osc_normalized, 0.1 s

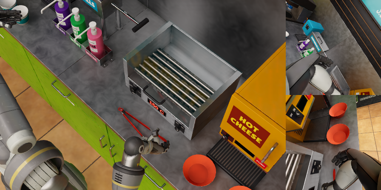R 549 -345 1035, 79 40 -47, 0 -76 -66, 56, tips 12 5 104, 18 73 105, 3 74 105, -11 73 102, -23 75 92. L 345 145 1528, 65 -75 -9, -66 -63 41, 81, tips 13 10 103, 18 -89 104, 3 -89 105, -11 -90 102, -24 -88 86. Camera 70 -737 2446, 35 36 -87, 70 -71 -1

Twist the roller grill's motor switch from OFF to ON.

[-0.014, 0.002, 0.009, -0.019, 0.006, -0.001, -0.39, 0.000, 0.000, 0.000, 0.000, 0.000, 0.000, 0.000, 0.000, 0.000, 0.000, 0.000, 0.000, 0.000, 0.000, 0.000, 0.000, 0.000, 0.000, 0.000, 0.000, 0.000, -1.00, 0.000, 0.000, 0.000, 0.000, 0.000, 0.000, 0.000, 0.000, 0.000, 0.000, 0.000, 0.000, 0.000, 0.000, 0.000]
